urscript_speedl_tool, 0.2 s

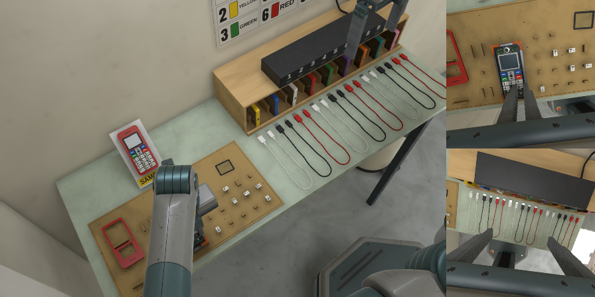R 305 629 679, 0 100 0, 80 0 60, 128. L -128 864 301, 0 100 0, 85 0 53, 13. Base. Camera 904, -6 85 53, 100 7 0

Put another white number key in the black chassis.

speedl(in_tool([0.000, 0.000, 0.000, 0.00, 0.00, 0.00]), a=5) # right
rq_move(0) # right
speedl(in_tool([0.003, 0.002, -0.003, 0.00, 0.00, 0.00]), a=5) # left
rq_move(198) # left
set_base([0.000, 0.000, 0.00])
